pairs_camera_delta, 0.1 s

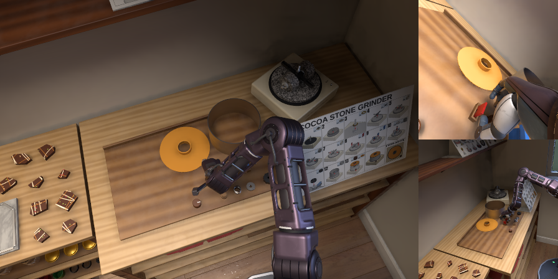R 1 129 1181, 8 47 88, -30 -83 47, 22, tips 14 15 90, 14 63 91, 5 37 62, -9 34 55, -18 33 50. Base. Camera 1156, -7 -47 -88

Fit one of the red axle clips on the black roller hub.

position x=+1 y=+9 z=+17 rotation rx=+0.0 ry=-0.1 rz=+0.1 grip=+1 thumb thumb_x=+0 thumb_y=+0 thumb_z=+0 index index_x=+0 index_y=+0 index_z=+0 middle middle_x=+0 middle_y=+0 middle_z=+0 ring ring_x=+0 ring_y=+0 ring_z=+0 little little_x=+0 little_y=+0 little_z=+0 | base forward=+0 left=+0 turn_left=+0.0
